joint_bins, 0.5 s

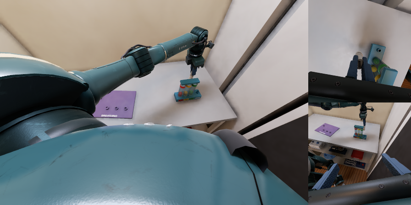R joints -18 49 73 133 -58 102 -38, 255 -339 389, 48 66 -58, 87 -44 22, 110. L joints 69 7 -54 39 -124 83 -23, 651 116 134, 13 -13 -98, -73 -68 0, 11. Torso joints 460. Base. Head 32 56. Camera 91 37 576, 48 30 -83, 52 -85 0

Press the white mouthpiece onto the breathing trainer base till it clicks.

128 128 128 128 128 128 128 255 123 120 121 147 125 131 150 0 128 128 128 128 128 128
